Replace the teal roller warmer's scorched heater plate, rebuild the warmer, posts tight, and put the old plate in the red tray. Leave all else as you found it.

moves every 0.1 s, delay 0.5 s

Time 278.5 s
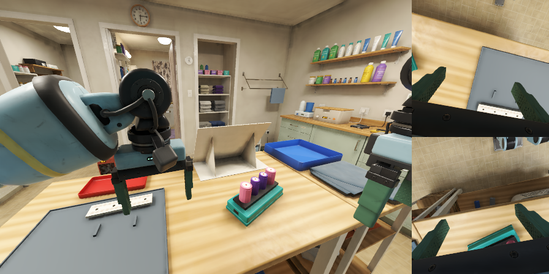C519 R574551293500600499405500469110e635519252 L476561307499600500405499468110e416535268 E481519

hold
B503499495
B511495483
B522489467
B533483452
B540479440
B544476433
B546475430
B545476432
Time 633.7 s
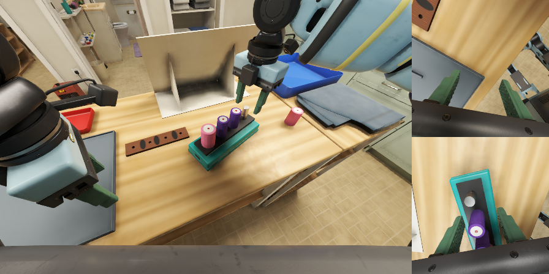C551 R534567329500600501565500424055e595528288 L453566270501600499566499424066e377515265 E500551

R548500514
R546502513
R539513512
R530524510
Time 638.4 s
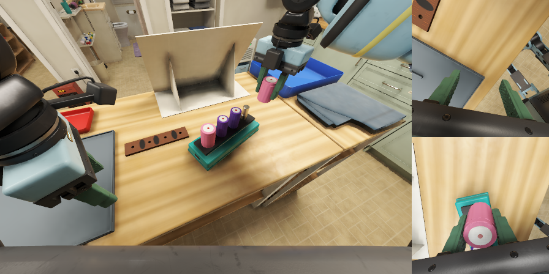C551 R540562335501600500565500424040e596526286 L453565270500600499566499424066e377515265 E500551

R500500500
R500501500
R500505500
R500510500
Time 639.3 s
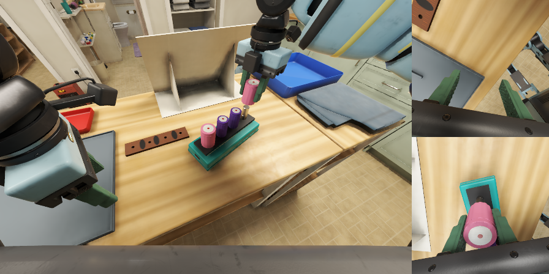C551 R533563334500600501565500424040e592527288 L453565270500600499566499424066e377515265 E500551

hold
R501501500
R501502501
R501504501
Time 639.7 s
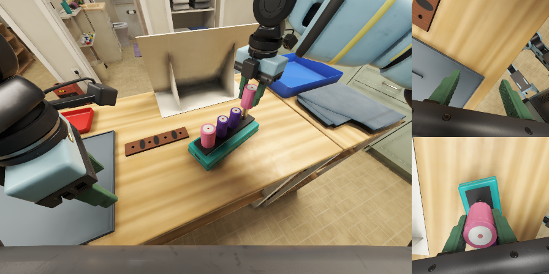C551 R533566335500600501565500424040e593528289 L453565270500600499566499424066e377515265 E500551

R501505501
R501506501
R500506501
R501506501
R501503501
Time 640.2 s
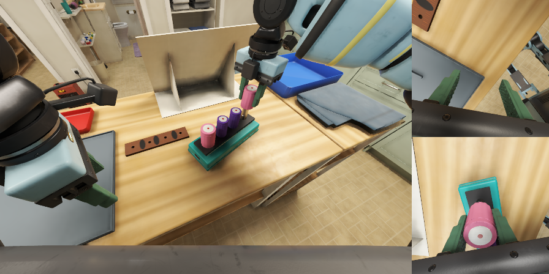C551 R533567335500600501565500424040e593528289 L453565270500600499566499424066e377515265 E500551

hold
hold
R501506501
R501513501
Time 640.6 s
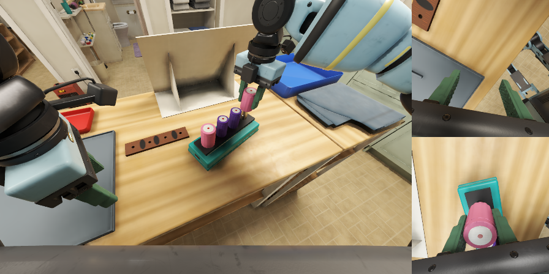C551 R533569335500600500565500424040e593529289 L453565270500600499566499424066e377515265 E500551

R501519501
R501520501e501507501
R501517501e502506500
R501512501e500504501
R501507501
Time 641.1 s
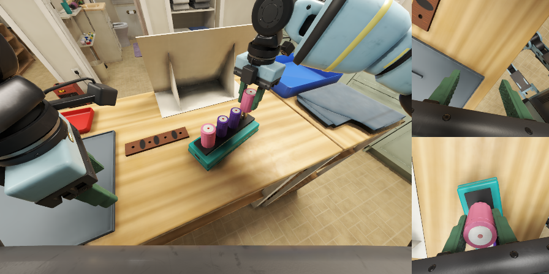C551 R533571335500600500565500424040e593530289 L453565270500600499566499424066e377515265 E500551

R501502501
hold
hold
R501501501500500500519
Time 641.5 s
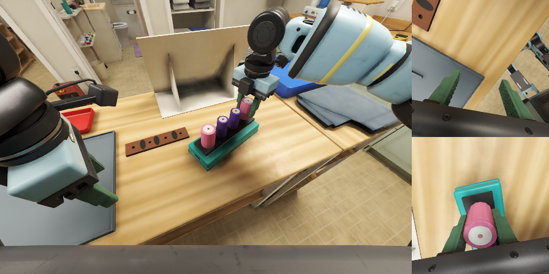C551 R533578335500600500565500424040e594534289 L453566271501600499566499424066e377515265 E500551

hold
hold
hold
R499495500
R499489501
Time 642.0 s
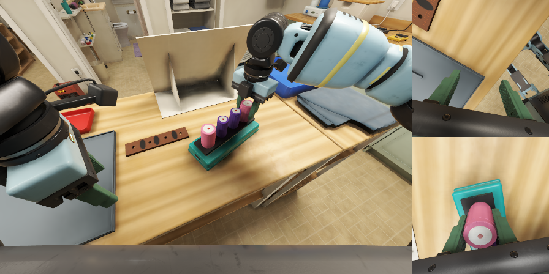C551 R533580335500600500565500424040e594534289 L453566270500600499566499424066e377515265 E500551

R500480500
R501470498
R506469490 L500500503500501500500
R515477477e521487488 L501501509500502500500
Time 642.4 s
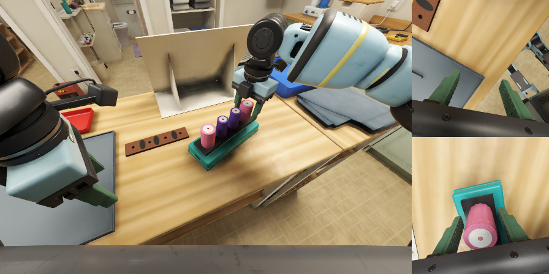C551 R533580335500600500565500424059e594534289 L453566270500600499566499424066e377515265 E500551

R524487466 L502503520500504500504
R528491461 L504505533500506500500
R529492460 L503507543500507500500
R529493460 L502509547500508500500
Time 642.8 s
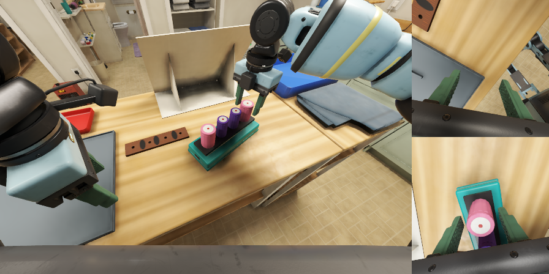C551 R534572335500600501565500424059e594531289 L453566270500600499566499424066e377515265 E500551

R529494459 L502510548501509500500e512509515
R528493459 L503510549501509500500e513507515
R528492459 L504510550501509500504e516506516
R529493459 L505509550501509500500
